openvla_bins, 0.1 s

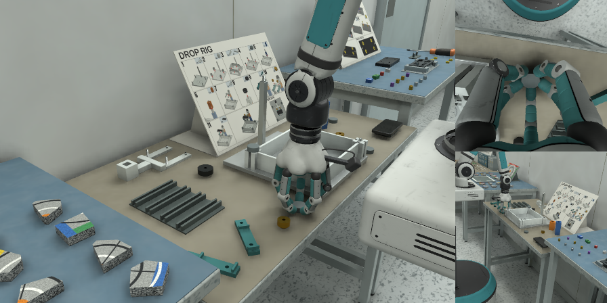R 149 110 840, 0 91 42, -99 4 -9, 24, tips 0 -21 145, 19 -6 146, 11 16 146, -12 16 146, -20 -6 146. Base. Camera 471, 0 -91 -42

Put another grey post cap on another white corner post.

128 119 125 128 128 128 15 128 128 128 128 128 128 128 128 128 128 128 128 128 128 128 128 128 128
